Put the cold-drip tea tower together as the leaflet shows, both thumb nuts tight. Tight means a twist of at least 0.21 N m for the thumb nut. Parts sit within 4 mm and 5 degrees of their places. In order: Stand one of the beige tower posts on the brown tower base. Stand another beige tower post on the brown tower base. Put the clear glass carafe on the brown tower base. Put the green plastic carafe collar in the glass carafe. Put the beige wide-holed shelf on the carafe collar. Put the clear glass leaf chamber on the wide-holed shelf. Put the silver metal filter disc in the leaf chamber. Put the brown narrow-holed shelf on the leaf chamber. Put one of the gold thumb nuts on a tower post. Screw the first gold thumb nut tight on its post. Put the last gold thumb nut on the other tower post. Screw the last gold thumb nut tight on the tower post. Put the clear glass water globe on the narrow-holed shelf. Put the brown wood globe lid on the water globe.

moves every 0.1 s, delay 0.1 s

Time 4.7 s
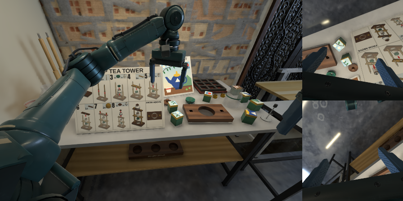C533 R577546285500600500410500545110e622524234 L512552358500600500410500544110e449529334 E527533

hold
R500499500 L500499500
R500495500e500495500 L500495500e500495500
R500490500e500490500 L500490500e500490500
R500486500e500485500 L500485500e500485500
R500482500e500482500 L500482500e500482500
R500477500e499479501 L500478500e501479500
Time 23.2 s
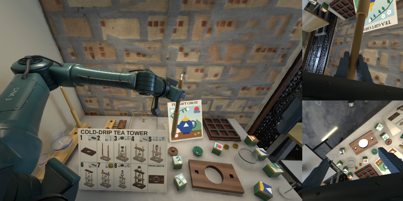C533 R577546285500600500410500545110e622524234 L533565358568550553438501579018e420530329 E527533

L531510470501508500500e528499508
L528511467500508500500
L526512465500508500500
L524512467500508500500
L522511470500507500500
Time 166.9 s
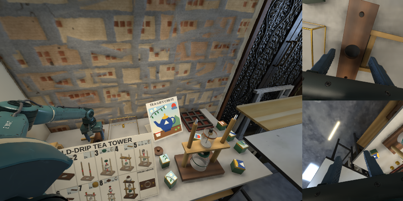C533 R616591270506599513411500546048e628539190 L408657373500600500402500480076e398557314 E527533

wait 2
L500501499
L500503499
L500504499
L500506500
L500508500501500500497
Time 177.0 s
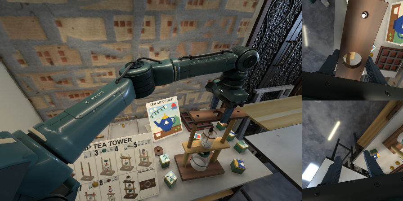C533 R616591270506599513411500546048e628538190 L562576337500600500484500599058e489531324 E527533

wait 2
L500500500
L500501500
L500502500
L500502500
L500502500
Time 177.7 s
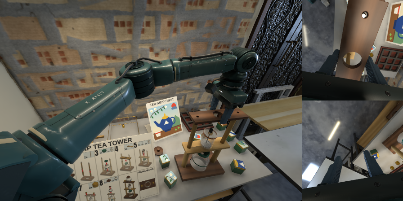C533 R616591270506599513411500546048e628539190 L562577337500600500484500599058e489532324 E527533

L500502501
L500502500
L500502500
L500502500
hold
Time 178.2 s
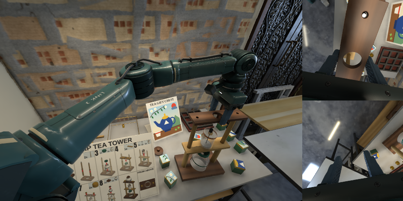C533 R616591270506599513411500546048e628539190 L562578337500600500484500599058e489532324 E527533

hold
hold
L500502500
L500504500
L500505500
L500505500
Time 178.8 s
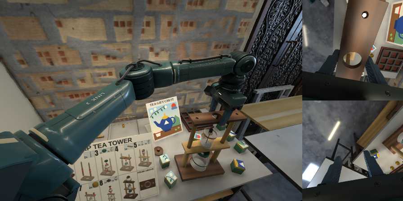C533 R616591270506599513411500546048e628539190 L562579337500600500484500599058e488533324 E527533

L500506500
L500506500
L500504500
L500502500
L500501500
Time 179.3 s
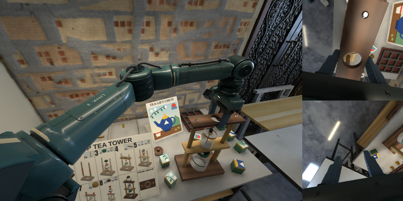C533 R616591270506599513411500546048e628539190 L562582337500600500484500599058e488535325 E527533

L500502499
L500502500
L500502500
hold
hold
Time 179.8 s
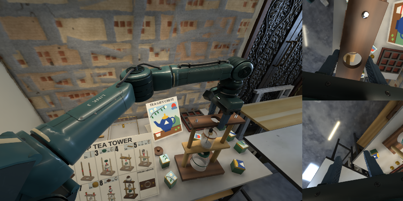C533 R616591270506599513411500546048e628539190 L562583337500600500484500599058e488535325 E527533

hold
L500502500500499500523
hold
hold
hold
hold
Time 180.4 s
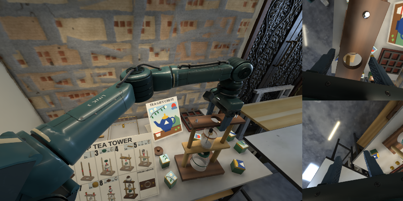C533 R616591270506599513411500546048e628539190 L562584337500600500483500598080e488536325 E527533

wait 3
L500497501
L500493501
L500489500500501500500
L499485500
L499481500
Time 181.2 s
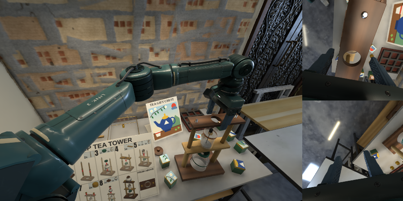C533 R616591270506599513411500546048e628539190 L562581338501600500483500599081e488534325 E527533

L499478499e500486497
L497480500e497485498
L493482502500499499503e492489502
L486486504501495498500e482494508
L479490505501491497500
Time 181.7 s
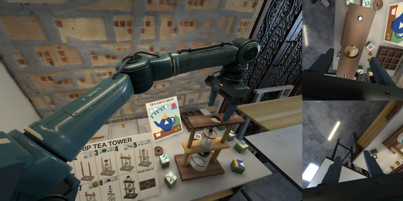C533 R616591270506599513411499546048e628538190 L560570338501600500483500599083e487527324 E527533

L471492506501488495500
L465493507502487495504
L461494509502486495500
L459494510502485494503
L459495510501485494500
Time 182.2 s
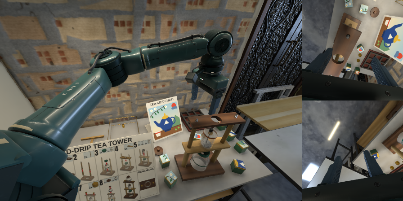C533 R616591270506599513411499546048e628538190 L544565341509599505461499592088e466527332 E527533

L459497508501485495500e452499503
L459499506503485497500
L458501506504486498505
L458502507504486498500
L457502507504485498500
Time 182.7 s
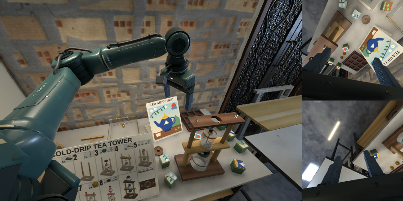C533 R616591270506599513411499546048e628538190 L521564345516598515437498577096e439528333 E527533

L458502506504485498500
L459502505504485498504
L458502504504485498500
L457503504504485498503
L457503505504485498500
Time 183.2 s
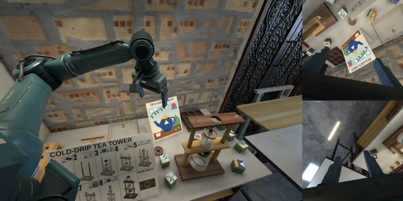C533 R616591270506599513411499546048e628538190 L497565348514595527417496556100e417531327 E527533

L458503506504486498500e463505478
L457503506504486498500
L456502505504485498505
L456502504504485498500
L458502503504486498500
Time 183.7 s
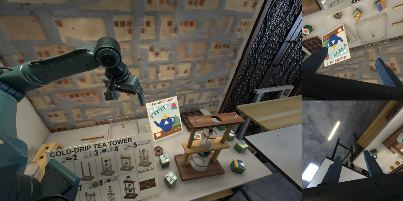C533 R616591270506599513411499546048e628538190 L473567351509592538405497530108e397536314 E527533

L463502503504487498500
L468501504504489498500
L474501503503491499500
L480501502502493499500
L487501501501495499500
